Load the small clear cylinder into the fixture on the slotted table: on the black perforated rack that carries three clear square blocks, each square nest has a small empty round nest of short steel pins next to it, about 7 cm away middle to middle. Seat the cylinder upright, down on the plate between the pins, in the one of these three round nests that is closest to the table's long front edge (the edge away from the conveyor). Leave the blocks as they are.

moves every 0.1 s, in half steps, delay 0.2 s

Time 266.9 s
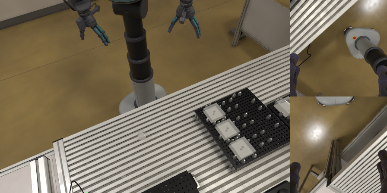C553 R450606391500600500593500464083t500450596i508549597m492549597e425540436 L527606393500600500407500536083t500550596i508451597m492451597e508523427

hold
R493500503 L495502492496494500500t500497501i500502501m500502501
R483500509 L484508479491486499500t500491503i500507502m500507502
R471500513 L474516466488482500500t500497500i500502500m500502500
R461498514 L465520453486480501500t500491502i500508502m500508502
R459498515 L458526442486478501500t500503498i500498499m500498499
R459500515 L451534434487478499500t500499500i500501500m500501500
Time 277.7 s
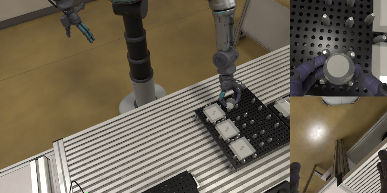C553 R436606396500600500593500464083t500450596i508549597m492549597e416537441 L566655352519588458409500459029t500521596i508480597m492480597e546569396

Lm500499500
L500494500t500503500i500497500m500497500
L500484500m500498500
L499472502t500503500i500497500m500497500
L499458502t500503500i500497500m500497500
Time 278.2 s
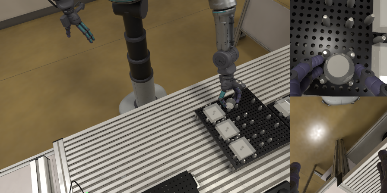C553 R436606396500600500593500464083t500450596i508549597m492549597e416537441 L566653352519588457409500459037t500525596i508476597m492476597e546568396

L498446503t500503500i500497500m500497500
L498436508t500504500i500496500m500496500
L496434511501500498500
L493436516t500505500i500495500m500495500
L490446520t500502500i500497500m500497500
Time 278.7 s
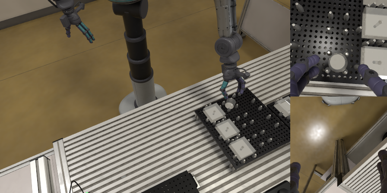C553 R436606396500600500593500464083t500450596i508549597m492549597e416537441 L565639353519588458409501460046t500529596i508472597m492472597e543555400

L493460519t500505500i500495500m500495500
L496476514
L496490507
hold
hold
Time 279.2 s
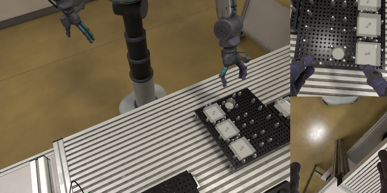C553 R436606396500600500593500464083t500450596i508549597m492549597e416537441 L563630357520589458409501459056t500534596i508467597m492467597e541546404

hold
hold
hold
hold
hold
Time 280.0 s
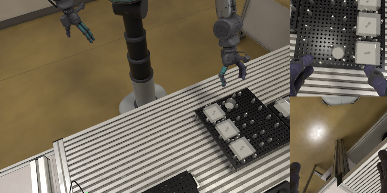C553 R436606396500600500593500464083t500450596i508549597m492549597e416537441 L563630357520589458409501460057t500535596i508467597m492466597e541546404

done
